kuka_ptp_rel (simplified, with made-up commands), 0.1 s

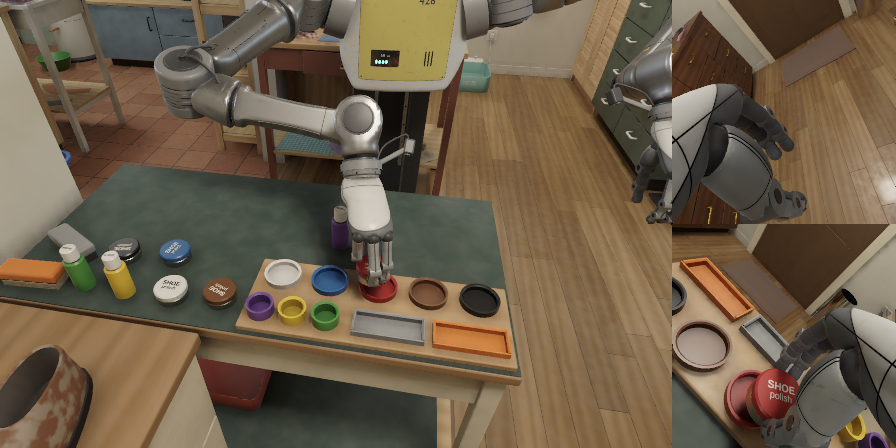R joints 68 47 -76 113 38 -74 80, 669 -86 868, 2 0 -100, 99 13 2, 49, tips 13 18 134, 25 84 136, 7 83 135, -11 47 61. L joints 98 96 -122 131 41 -43 85, 565 402 922, 0 0 -100, -100 -9 0, 42, tips 14 -21 135, 25 -80 135, 7 -80 135, -12 -81 131. Torso joints 650. Base. Camera 1193 -137 1376, -78 -2 -63, -2 100 0

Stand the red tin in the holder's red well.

R: PTP_REL {A1 -0.14, A2 -0.58, A3 -0.17, A4 -0.55, A5 -0.36, A6 0.08, A7 0.10}
R: GRIP(33.5)
L: GRIP(42.6)
